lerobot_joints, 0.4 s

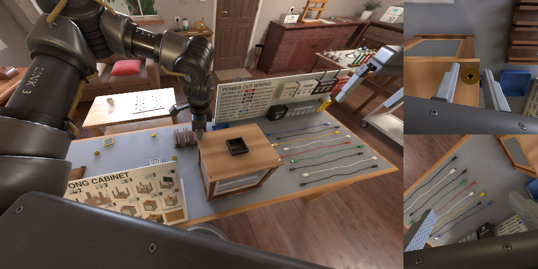R joints 142 33 -132 89 -84 42 132, 520 -361 1232, 0 0 -100, 0 100 0, 110. L joints 114 14 -109 110 -70 17 108, 471 98 1037, 0 0 -100, 98 22 0, 35. Torso joints 762. Base. Head 12 50. Camera 125 15 1453, 63 13 -77, 21 -98 0
{"right_j1.pos": 142.2, "right_j2.pos": 33.1, "right_j3.pos": -131.7, "right_j4.pos": 88.9, "right_j5.pos": -84.4, "right_j6.pos": 41.6, "right_j7.pos": 131.8, "right_grip.pos": 100, "left_j1.pos": 113.6, "left_j2.pos": 13.8, "left_j3.pos": -109.1, "left_j4.pos": 110.3, "left_j5.pos": -69.7, "left_j6.pos": 17.0, "left_j7.pos": 108.2, "left_grip.pos": 31, "t1.pos": 762.0, "forward.pos": 0.0, "left.pos": 0.0, "turn_left.pos": 0.0, "pan.pos": 11.9, "tilt.pos": 50.1}

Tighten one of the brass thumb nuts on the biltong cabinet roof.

{"right_j1.pos": 142.1, "right_j2.pos": 33.2, "right_j3.pos": -131.6, "right_j4.pos": 89.1, "right_j5.pos": -84.3, "right_j6.pos": 41.4, "right_j7.pos": 132.0, "right_grip.pos": 100, "left_j1.pos": 114.3, "left_j2.pos": 13.5, "left_j3.pos": -110.3, "left_j4.pos": 110.3, "left_j5.pos": -68.5, "left_j6.pos": 17.3, "left_j7.pos": 91.2, "left_grip.pos": 11, "t1.pos": 763.0, "forward.pos": -0.1, "left.pos": 0.0, "turn_left.pos": 0.0, "pan.pos": 11.8, "tilt.pos": 50.1}
